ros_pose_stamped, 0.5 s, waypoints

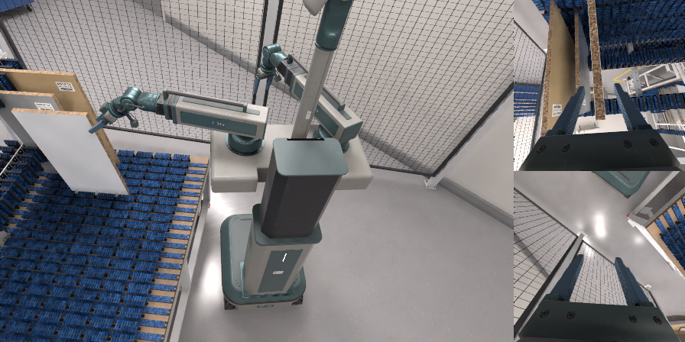R 514 44 1020, 15 7 -99, -41 91 0, 60. L 187 748 1092, 14 72 -68, -98 19 1, 56. Camera -801 306 2076, 60 -14 -79, -10 -99 10
right_pose: {position: {x: 0.5137, y: 0.0444, z: 1.0199}, orientation: {x: -0.212, y: 0.974, z: 0.017, w: 0.081}}
right_gripper: {position: 0.0597}
left_pose: {position: {x: 0.1871, y: 0.7485, z: 1.0916}, orientation: {x: -0.581, y: 0.710, z: 0.255, w: 0.305}}
left_gripper: {position: 0.0562}

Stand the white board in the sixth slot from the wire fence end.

right_pose: {position: {x: 0.5141, y: 0.0449, z: 0.8921}, orientation: {x: -0.212, y: 0.974, z: 0.017, w: 0.080}}
left_pose: {position: {x: 0.1877, y: 0.7484, z: 0.9662}, orientation: {x: -0.579, y: 0.707, z: 0.261, w: 0.312}}
